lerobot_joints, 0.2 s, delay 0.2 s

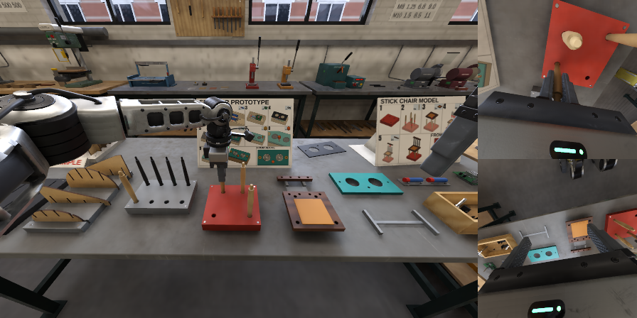R joints 5 123 24 117 133 -98 36, 291 -313 1160, 0 0 -100, 0 100 0, 110. L joints 99 14 -103 72 -78 83 -35, 518 54 946, -1 0 -100, -100 0 1, 15. Torso joints 393. Base. Head 0 35. Camera 128 0 1284, 82 0 -57, 0 -100 0
{"right_j1.pos": 5.1, "right_j2.pos": 122.9, "right_j3.pos": 24.4, "right_j4.pos": 117.1, "right_j5.pos": 133.0, "right_j6.pos": -97.7, "right_j7.pos": 36.0, "right_grip.pos": 100, "left_j1.pos": 98.9, "left_j2.pos": 14.5, "left_j3.pos": -103.3, "left_j4.pos": 71.5, "left_j5.pos": -77.9, "left_j6.pos": 82.6, "left_j7.pos": -34.8, "left_grip.pos": 14, "t1.pos": 393.5, "forward.pos": 0.0, "left.pos": 0.0, "turn_left.pos": 0.0, "pan.pos": 0.0, "tilt.pos": 35.0}

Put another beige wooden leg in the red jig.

{"right_j1.pos": 4.9, "right_j2.pos": 123.0, "right_j3.pos": 24.5, "right_j4.pos": 116.9, "right_j5.pos": 133.0, "right_j6.pos": -97.6, "right_j7.pos": 35.9, "right_grip.pos": 100, "left_j1.pos": 98.4, "left_j2.pos": 14.3, "left_j3.pos": -103.5, "left_j4.pos": 71.2, "left_j5.pos": -78.3, "left_j6.pos": 82.2, "left_j7.pos": -35.0, "left_grip.pos": 0, "t1.pos": 393.4, "forward.pos": 0.0, "left.pos": 0.0, "turn_left.pos": 0.0, "pan.pos": 0.0, "tilt.pos": 34.9}
